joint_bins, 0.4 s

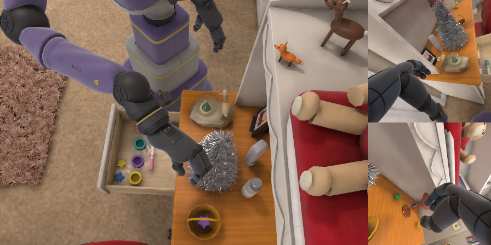R joints 23 40 -25 89 7 -35 16, 598 -387 1089, 51 -29 -81, 86 27 44, 23, tips 17 21 105, 26 60 106, 7 60 106. L joints 21 10 -81 103 -15 -91 81, 285 -25 949, 0 0 -100, -100 0 0, 83, tips 17 11 104, 26 -92 107, 7 -92 107. Torso joints 559. Camera 700 -488 1657, -31 27 -91, 67 75 0

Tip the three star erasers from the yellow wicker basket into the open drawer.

126 127 132 130 128 127 125 73 128 128 128 128 128 128 128 128 128 128 128 128 129 126 128 128 255 128 128 128 128 128 128 128 128 128 99
